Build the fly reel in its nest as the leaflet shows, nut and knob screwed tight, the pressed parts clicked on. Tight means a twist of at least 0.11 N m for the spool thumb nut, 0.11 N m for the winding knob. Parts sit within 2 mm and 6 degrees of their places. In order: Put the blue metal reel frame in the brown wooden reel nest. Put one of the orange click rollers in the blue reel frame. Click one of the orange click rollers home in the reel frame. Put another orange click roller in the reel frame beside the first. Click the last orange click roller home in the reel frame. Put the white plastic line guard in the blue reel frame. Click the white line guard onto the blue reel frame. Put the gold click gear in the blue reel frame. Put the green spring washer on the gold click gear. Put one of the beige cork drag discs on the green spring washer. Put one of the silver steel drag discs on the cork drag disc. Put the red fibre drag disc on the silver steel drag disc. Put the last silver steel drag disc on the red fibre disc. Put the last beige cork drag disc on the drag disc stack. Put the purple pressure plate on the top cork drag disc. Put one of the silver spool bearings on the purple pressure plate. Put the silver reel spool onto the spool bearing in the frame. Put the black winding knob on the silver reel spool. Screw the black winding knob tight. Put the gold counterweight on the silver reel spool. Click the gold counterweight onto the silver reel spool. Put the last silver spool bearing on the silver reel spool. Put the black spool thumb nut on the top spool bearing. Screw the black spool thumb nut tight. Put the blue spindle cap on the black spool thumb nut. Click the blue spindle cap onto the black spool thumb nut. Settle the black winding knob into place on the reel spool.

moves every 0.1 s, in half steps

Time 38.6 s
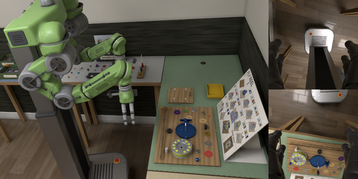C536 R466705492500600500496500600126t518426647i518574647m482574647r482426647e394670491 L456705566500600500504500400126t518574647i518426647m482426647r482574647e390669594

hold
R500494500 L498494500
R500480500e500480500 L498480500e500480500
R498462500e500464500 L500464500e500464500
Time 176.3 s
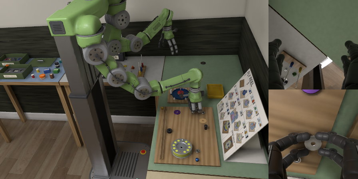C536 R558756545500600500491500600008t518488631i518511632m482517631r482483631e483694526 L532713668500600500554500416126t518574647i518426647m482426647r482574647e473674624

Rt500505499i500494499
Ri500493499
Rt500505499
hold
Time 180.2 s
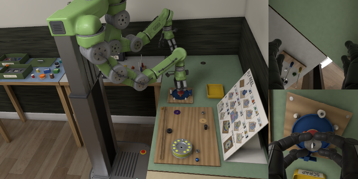C536 R542745584500600500487500599001t518492631i518508631m482516631r482482631e478691542 L532713668500600500554500416126t518574647i518426647m482426647r482574647e473674624

R497536497
R497524499
R497510499
R497502499
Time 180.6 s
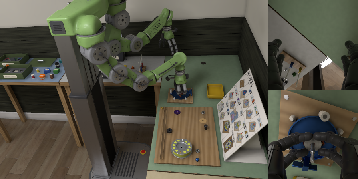C536 R542751584500600500487500599001t518492631i518508631m482516631r482482631e478692542 L533713668500600500554500416126t518574647i518426647m482426647r482574647e473674624

hold
hold
Rt500502498i500495497
Rt500497499i500501499m500498499r500503498
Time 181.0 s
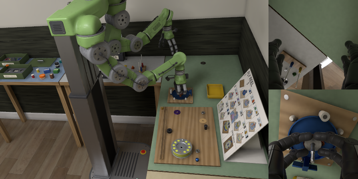C536 R542751584500600500487500599001t518492631i518508631m482516631r482482631e477692542 L532713668500600500554500416126t518574647i518426647m482426647r482574647e473674624

Rt500491500i500509500m500502500r500500499
Rt500489501i500512501m500504500r500498500
Ri500512501
Rt500496500i500506500m500503500r500498500
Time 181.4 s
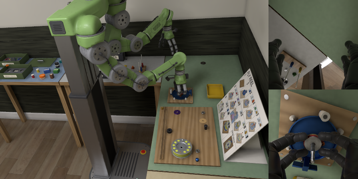C536 R542751584500600500487500599021t518481631i518518631m482519631r482481631e477692542 L533713668500600500554500416126t518574647i518426647m482426647r482574647e473674624

Ri500502500r500499500
hold
hold
hold
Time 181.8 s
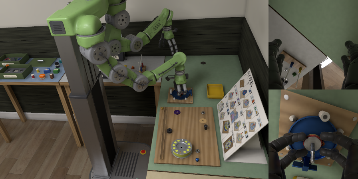C536 R542751584500600500487500599025t518480631i518520631m482520630r482480630e477692542 L532713668500600500554500416126t518574647i518426647m482426647r482574647e473674624

Rm500499500
hold
hold
R499478496
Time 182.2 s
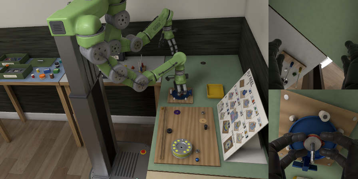C536 R542751584500600500487500599025t518480631i518520631m482520630r482480630e477692542 L532713668500600500554500416126t518574647i518426647m482426647r482574647e473674624

R500452494
R506428479500496500500
R512420460500488500500t500497500i500503500m500503500r500497500
R523444431500480500500t500493500i500507500m500508500r500493500
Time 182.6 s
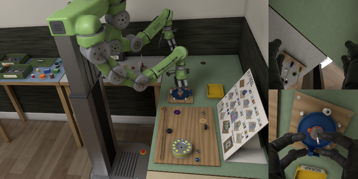C536 R543738580500600500483500599026t518479631i518521631m482520630r482480631e479691540 L532713668500600500554500416126t518574647i518426647m482426647r482574647e473674624

R532480405501472502500m500507500
R536510391499470503500
R537524391498468501500
R536530393499468498500
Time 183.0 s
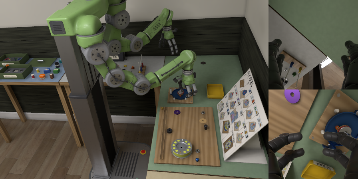C536 R551738560499600500463499593038t518473631i518527631m482527631r482473631e481691532 L533713668500600500554500416126t518574647i518426647m482426647r482574647e473674624

R534528394499470498500
R534528394500470500500
R534528394500470500500
R535528396499470498500
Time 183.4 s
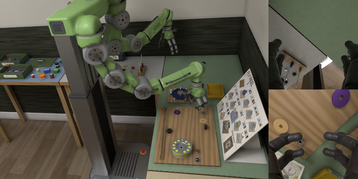C536 R559744538499600501443498582039t518473631i518527631m482527631r482473631e484691523 L532713668500600500554500416126t518574647i518426647m482426647r482574647e473674624

R533526403499472498500
R525520422499478498500
R517514444499484498500
R507506470
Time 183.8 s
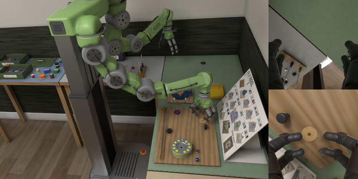C536 R564749522499600501431498572039t518473631i518527631m482527631r482473631e488689516 L533713668500600500554500416126t518574647i518426647m482426647r482574647e473674624

R503500489
R497498499497500499500
hold
hold
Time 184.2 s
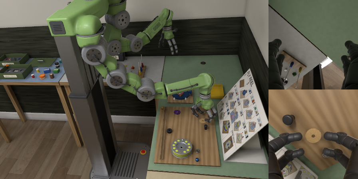C536 R565749520499600500429499571039t518473631i518527631m482527631r482473631e488689516 L532713668500600500554500416126t518574647i518426647m482426647r482574647e473674624

R496518499
R496534499
R496538499
R497526499
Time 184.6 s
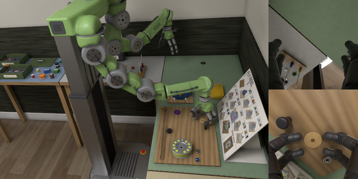C536 R565755520499600500429499571039t518473631i518527631m482527631r482473631e488690516 L532713668500600500554500416126t518574647i518426647m482426647r482574647e473674624

R496514499501500497500
hold
hold
R497502499t500504500i500497500m500497500r500502500
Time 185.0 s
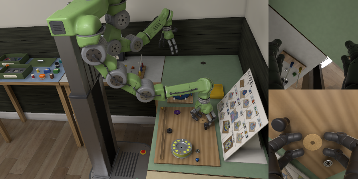C536 R565757520500600500429500571038t518473631i518527630m482527630r482473630e488690516 L532713668500600500554500416126t518574647i518426647m482426647r482574647e473674624

Rt500506500i500495500m500495500r500505500
hold
Ri500495500m500495500r500505500
Rt500502500i500496500m500495500r500505500
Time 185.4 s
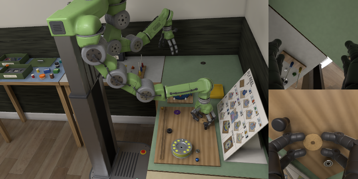C536 R565757520500600500429500571028t518478630i518522630m482522630r482478630e488690516 L532713668500600500554500416126t518574647i518426647m482426647r482574647e474674624

Ri500496500
Rt500502500i500496500m500496500r500504500
Rt500503501i500496501m500496501r500504501
Rt500504501i500501501m500496501r500500501
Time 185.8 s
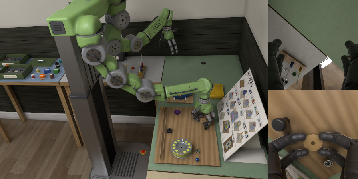C536 R565757520500600500429500571020t518481631i518517630m482516631r482483631e488690516 L532713668500600500554500416126t518574647i518426647m482426647r482574647e473674624

Rt500501499i500498499m500498499r500502499
Rt500502498i500494497m500495497r500506497
hold
Rt500503499i500495498m500495498
hold
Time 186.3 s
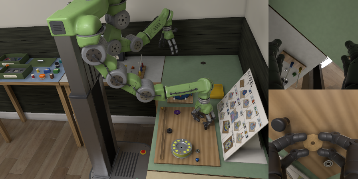C536 R565757520500600500429500571019t518482630i518516630m482515630r482484630e488691516 L533713668500600500554500416126t518574647i518426647m482426647r482574647e473674624

hold
R496492501
R494484506
R490478522500502500500
R483476544500504500500
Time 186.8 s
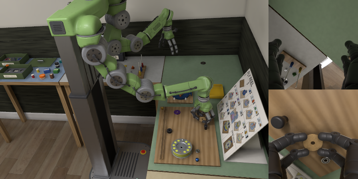C536 R564754522500600500430500571019t518482630i518517630m482515630r482484630e487691517 L533713668500600500554500416126t518574647i518426647m482426647r482574647e473674624

R473472570500506500500
R467466591500506500500
R462466601500508500500e482510540
R463464603500508500500e486506540
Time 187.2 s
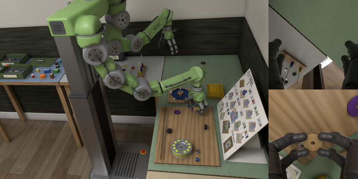C536 R558748539501600500433501574019t518482630i518517630m482515630r482484630e482693524 L532713668500600500554500416126t518574647i518426647m482426647r482574647e473674624

R463464603501508502500e490500541
R463462603501508502500e493492542
R461462606501508502500e496490544
R463462605501508502500e496486546
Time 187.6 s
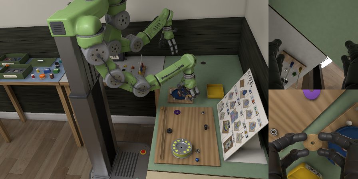C536 R550741562501600499438501578019t518482630i518517630m482515630r482484630e480693532 L533713668500600500554500416126t518574647i518426647m482426647r482574647e474674624

R464466601503508501500e500484544
R464472594503506501500e499484542
R471488573500506500500e499490534
R480504549500504500500
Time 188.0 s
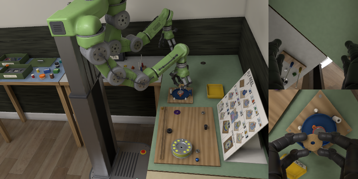C536 R543735581500600499442501581019t518482630i518517630m482515630r482484630e479690541 L532713668500600500554500416126t518574647i518426647m482426647r482574647e474674624

R489508523
hold
hold
hold
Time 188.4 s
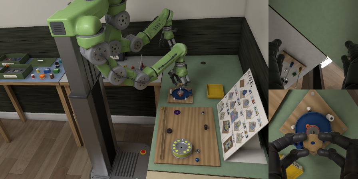C536 R542737584500600500442500582019t518482630i518517630m482515630r482484630e479690543 L533713668500600500554500416126t518574647i518426647m482426647r482574647e474674624

R499508498
R500516500
R500520500
R497518499
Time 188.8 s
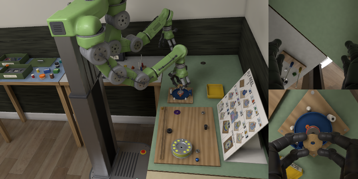C536 R543739584500600500442500582019t518482630i518517630m482515630r482484630e479690543 L532713668500600500554500416126t518574647i518426647m482426647r482574647e474674624

R497520497
R497522499
R497530499
R497536499
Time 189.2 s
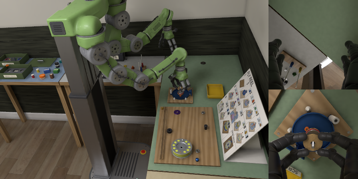C536 R543745584500600500442500582019t518482630i518517630m482515630r482484630e478691542 L532713668500600500554500416126t518574647i518426647m482426647r482574647e473674624

R497532499
R497522499
R497510499
hold
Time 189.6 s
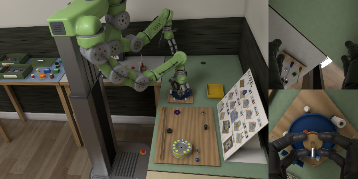C536 R543750585500600500442500582019t518482630i518517630m482515630r482484630e478692542 L533713668500600500554500416126t518574647i518426647m482426647r482574647e474674624

hold
Ri500496499m500496499r500504499
Rt500501500i500499500m500499500r500501500
Rt500499500i500501500m500501500r500499500
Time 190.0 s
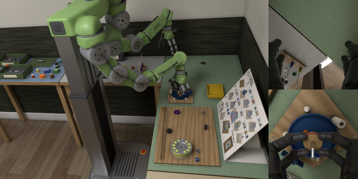C536 R543750584500600500442500582019t518482630i518517630m482515630r482484630e478692542 L532713668500600500554500416126t518574647i518426647m482426647r482574647e474674624

Rt500498500i500502500m500502500r500498500
Rt500497500i500503500m500503500r500497500
Rt500497500i500503500m500503500r500497500
Rt500497500i500504500m500505500r500496500
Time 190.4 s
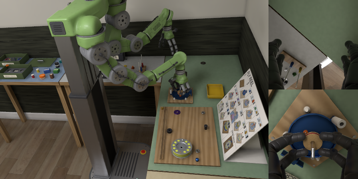C536 R543750584500600500442500582025t518479630i518519630m482518630r482481630e478692542 L532713668500600500554500416126t518574647i518426647m482426647r482574647e474674624

hold
Rr500497500
Rm500502500
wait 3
R499478496
